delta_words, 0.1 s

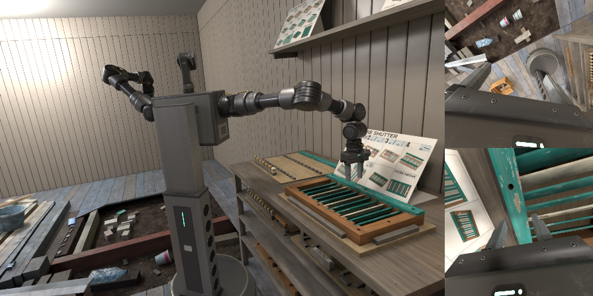R 544 451 1059, 0 100 0, -95 0 -30, 52. L -528 162 1818, 0 100 0, 92 0 -38, 110. Base. Camera 560, -3 24 97, 99 11 0

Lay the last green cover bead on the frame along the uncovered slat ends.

R left 18 away 54 tipaway 0 open 3 L right 0 tipaway 0 B500500500
